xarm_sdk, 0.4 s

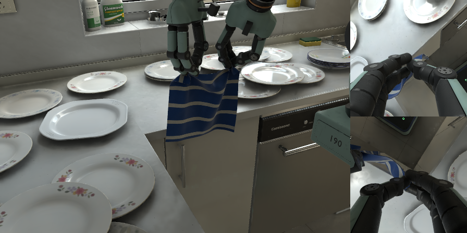R 416 -451 210, -3 6 -100, 89 46 0, 0, tips 0 -8 177, 15 2 178, -15 7 178. L 291 -456 214, 0 -53 -85, -74 57 -35, 0, tips 0 7 177, 15 -3 178, -15 -7 179. Camera 728 256 475, -31 -83 -46, -93 37 -4
right.set_servo_cartesian([415.7, -451.3, 210.5, 179.9, -4.1, 117.2])
right.set_gripper_position(0)
right.move_thumb(0.0, -8.0, 176.9)
right.move_index(15.2, 1.8, 177.6)
right.move_middle(-15.2, 7.5, 178.4)
left.set_servo_cartesian([291.3, -455.8, 213.6, -157.6, -23.1, -136.5])
left.set_gripper_position(0)
left.move_thumb(0.0, 7.3, 176.8)
left.move_index(15.2, -2.6, 177.9)
left.move_middle(-15.2, -6.7, 179.3)

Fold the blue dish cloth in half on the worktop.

right.set_servo_cartesian([415.7, -451.4, 210.4, 179.9, -4.1, 117.2])
right.move_thumb(0.0, 5.1, 170.7)
right.move_index(15.2, -6.3, 173.7)
right.move_middle(-15.2, -3.0, 174.3)
left.set_servo_cartesian([291.3, -456.0, 213.6, -157.6, -23.1, -136.5])
left.move_thumb(0.0, 0.2, 174.2)
left.move_index(15.2, 1.4, 176.0)
left.move_middle(-15.2, 1.2, 176.1)
